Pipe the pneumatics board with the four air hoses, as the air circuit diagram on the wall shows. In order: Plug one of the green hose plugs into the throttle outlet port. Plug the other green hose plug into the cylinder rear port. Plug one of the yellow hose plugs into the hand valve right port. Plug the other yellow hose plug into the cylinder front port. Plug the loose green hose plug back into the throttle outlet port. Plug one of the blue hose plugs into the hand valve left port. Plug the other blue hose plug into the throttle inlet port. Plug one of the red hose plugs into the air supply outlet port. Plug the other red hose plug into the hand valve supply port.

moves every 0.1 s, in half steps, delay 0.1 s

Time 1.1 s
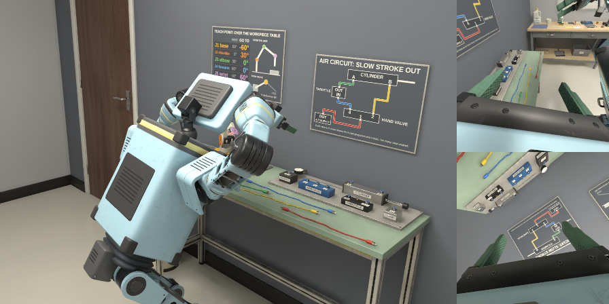C517 R553598659558544568441465573110e516595547 L491613734579532448439526425110e405652792

hold
R500496500 L500496500
R499484498e489482499 L499484498e504490499
R497470497e482464497 L499470498e506476498
R496456498502500499500e479452496 L497458500502500499500e505466496
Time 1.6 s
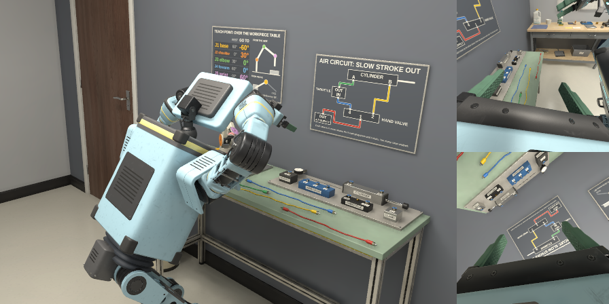C517 R553595659558544568441465573110e515593547 L491610734579532448439526425110e406651792

R497448500e480448498 L499448498e510458497
R499450498e482448500 L499448498e507456496
R499456498e483450498 L499456498e501460494
R499458498e485450497 L499460498e498462494
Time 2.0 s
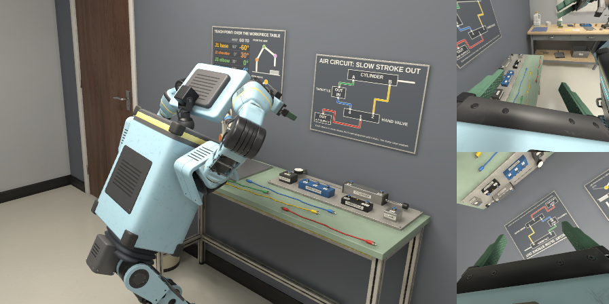C517 R552584659559543568441465573110e510582547 L491599734579532448439527425110e408642791

R499458498502500499500e485448497 L499458498502500499500e495460494
R497456500e483446498 L499456498e494458492
R497454500e483444498 L499454498e492456491
R499458498e483444498 L498460501e490458490
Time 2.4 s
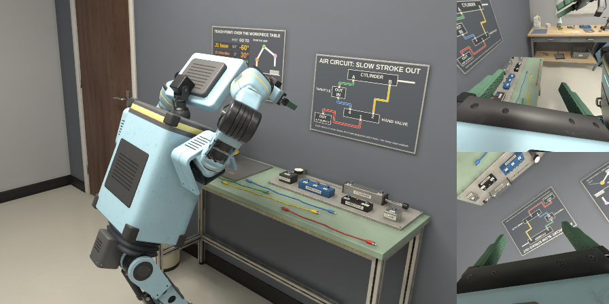C517 R551574658559542569441465573110e507570546 L490589733579532448440528425110e407633790

R499460498e480442498 L498462501e488460489
R500460500e479440499 L500460500e490460488
R501462502e477438501 L500460500e489458486
R503470503e477438503 L504470502e487464485
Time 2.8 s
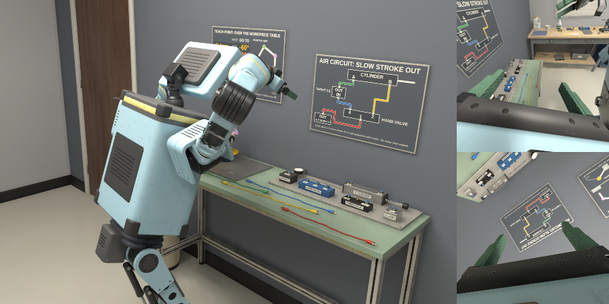C517 R551565658559542569441465572110e502557546 L490580733579532448439528425110e405624788

R505482503498500501500e478436505 L505482503498500501500e483472483
R509498505497500503500e486456509 L507498505497500503500e489488486
R507506505 L507506505
hold
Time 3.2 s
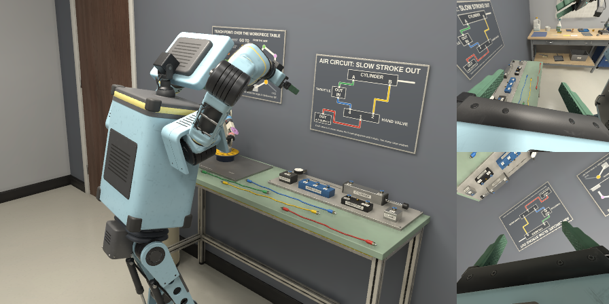C517 R553562659558544568441465573110e498545547 L491578734579532447439526425110e402618784

R499494498
hold
hold
B504500502
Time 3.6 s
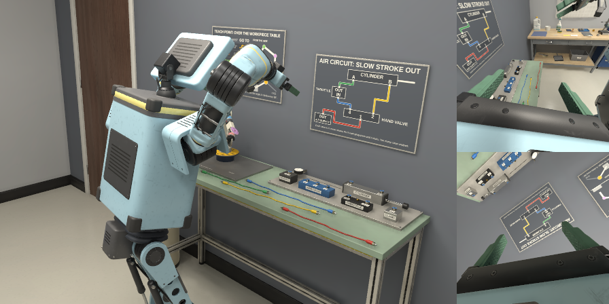C517 R553563659558544568441465573110e498545548 L492578734579532447439526425110e402618784

B515500507
B529500514
B542500521
B552500526
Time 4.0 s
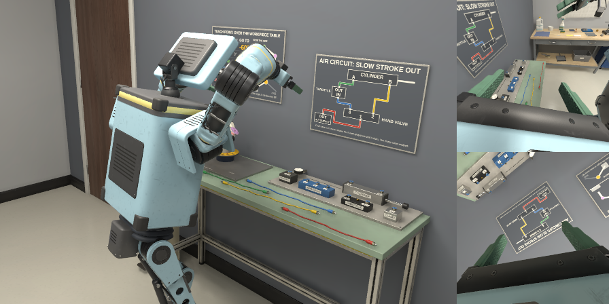C517 R558562667557544570439465571110e505545553 L495577740580532450442526423110e404618787

B558500528
B559500529
B556500528
B550500525
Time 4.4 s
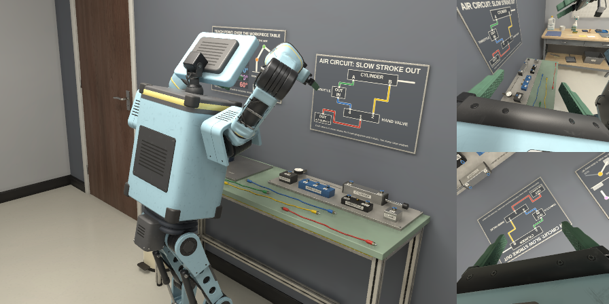C517 R578563694550544574433465566110e533545574 L508578761584532457448526418110e413618799

B540500520
B528500514
B514500507
hold
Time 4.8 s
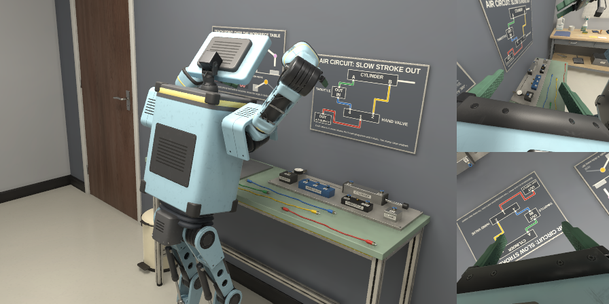C517 R589563712546544577430465562110e552545591 L515578775586532461453525416110e418618808

hold
hold
hold
hold
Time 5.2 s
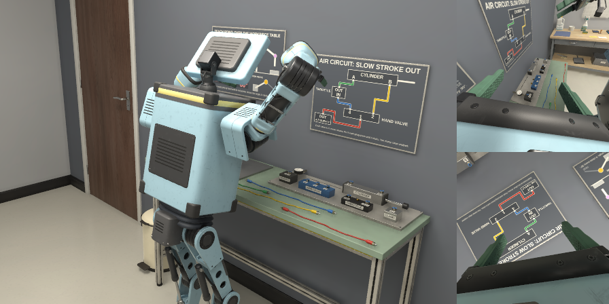C517 R587562710546544577429465562110e553545592 L514577774587532462453526416110e418618808

hold
hold
hold
hold
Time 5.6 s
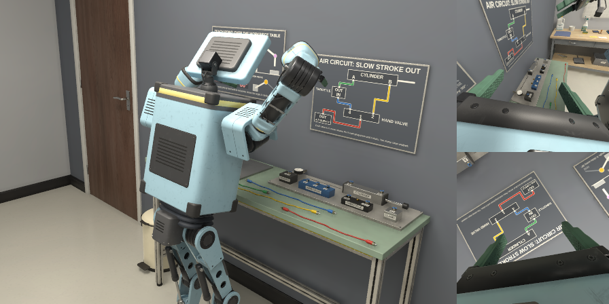C517 R588562711546544577429465562110e553545592 L514577774587532462453526416110e418618809

hold
hold
R499500498503498503500
R499498496505498506500e504508492
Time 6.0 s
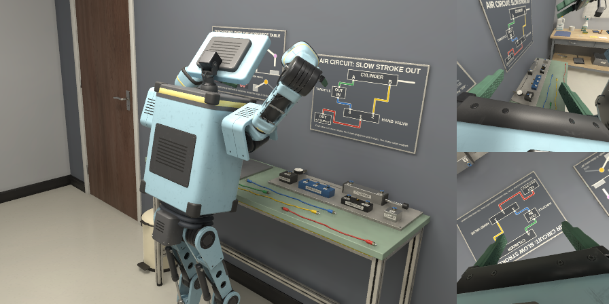C517 R588562711546544577429465562110e553545592 L514578775587532462453526416110e418618809

R498496494508496509500e501512486
R498494494513494513500e505518481
R498494491517492517500e509526477
R497490490521490519500e511532473
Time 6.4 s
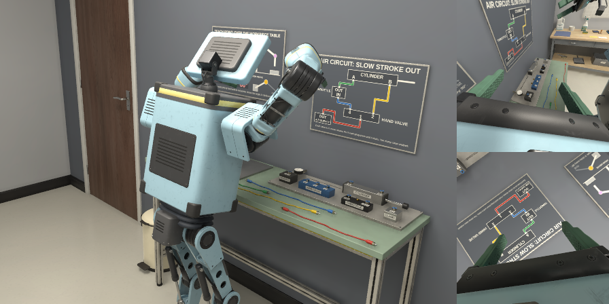C517 R587561710539541582431454556110e554548589 L514578775587532461453526416110e418618809

R497484490526488523500e516538472
R495478488530488527500e519544469
R499472486534488529500e520550468
R503468485540488530500e523556471
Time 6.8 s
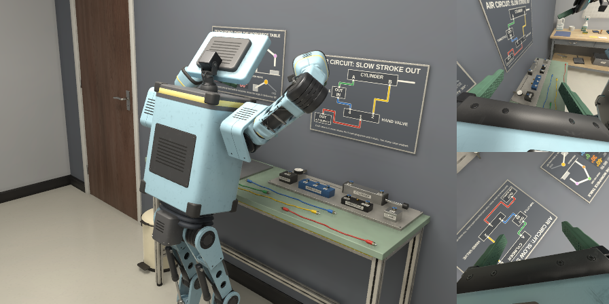C517 R587557707525528593437432538110e557556583 L514577774587532461453526416110e418618809

R506462482544488531500e527562473
R512458480548488533500e531566477
R522456477550490536500e534570482
R532460476551494541500e538574490
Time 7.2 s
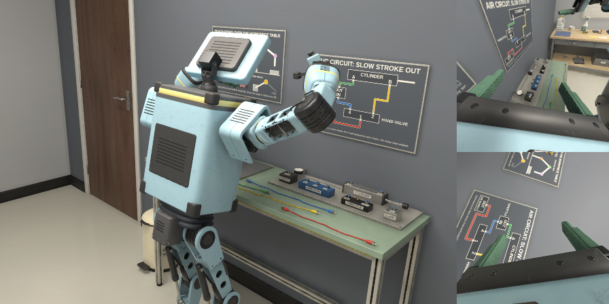C517 R589549703513499599455411505110e563570576 L514577774587532461453526416110e418618809

R543464477551496541500e540574498
R553474480550498545500
R564484484546502550500
R566504495540502552500e549572525
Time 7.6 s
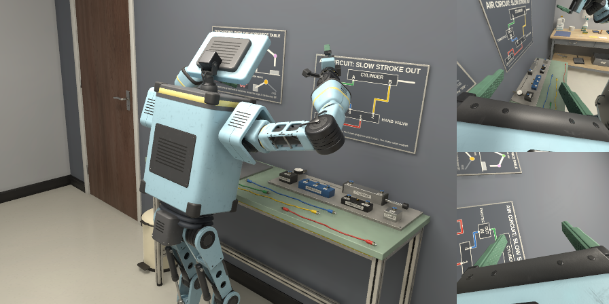C517 R600542697517466593487406468110e572586576 L514577774587532462453526416110e418618809

R564524512532504554500e552566538
R560544529520504556500e554560544
R551562546510502556500e552554551
R533574563500498554500e549546560
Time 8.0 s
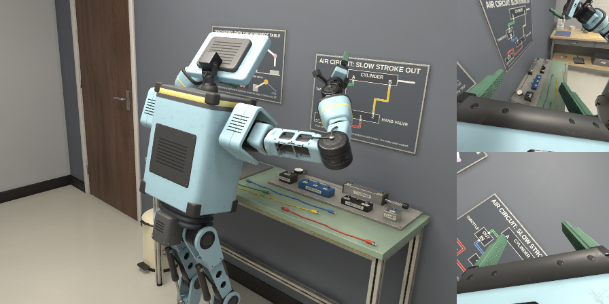C517 R614550701536459584523417450110e583601583 L515578775587532462453526416110e418618809

R512588581489496550500e549536569
R491604590478492546500e544528575
R465606596469488541500e541518575
R445610594462486536500e537510580
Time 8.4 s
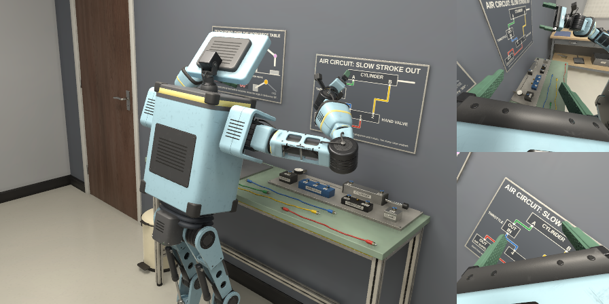C517 R615571719544483588555427459110e594609598 L514577774587532462453526416110e418618809

R425610585456482528500e532502580
R412610572451478522500e526494577
R405606557450476515500e521486573
R399600541449476511500e517482571
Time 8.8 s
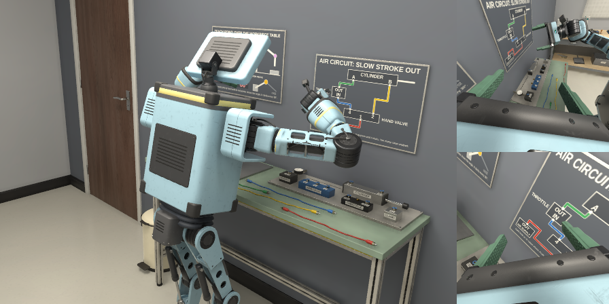C517 R598595737530523593573432493110e601610615 L514578775587532462453526416110e418618809

R399592525450474505500e513478570
R406586512450474499500e509476565
R416578499453476497500e506476557
R426564488458476496500e502474550
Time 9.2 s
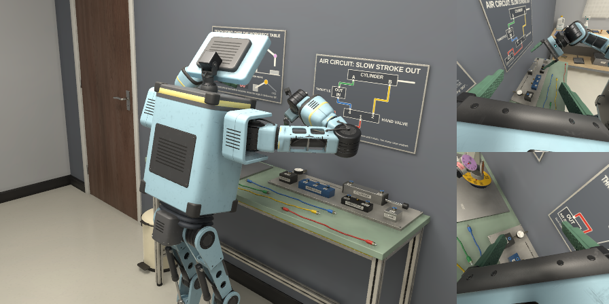C517 R576615742512557582572439532110e604606631 L514578775587532462453526416110e418618809

R439558483461478496500e500478544
R449550479467482494500e499480540
R461538480472484494500e498480533
R469532481476488496500e499488527
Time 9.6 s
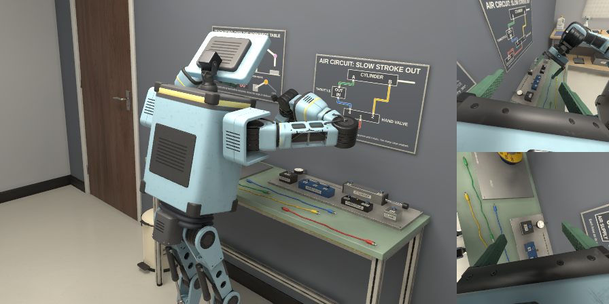C517 R563627738503577564563449558110e604601640 L514577775587532462453526416110e418618808

R477520485483490495500e498488520
R487512490490494498500
R495506497494498499500
hold
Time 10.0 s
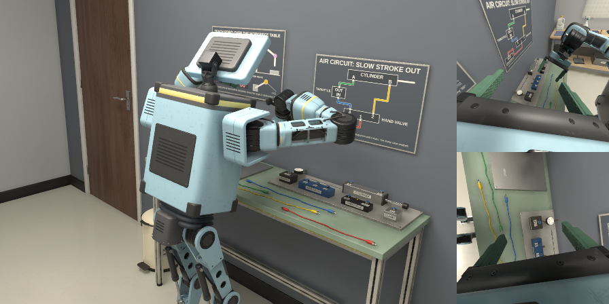C517 R559631736501583555558455567110e604599645 L514578774587532462453526416110e418618809

R500500500
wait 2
R489534499485502491460
R477572498467506485460
R466598499454510481460
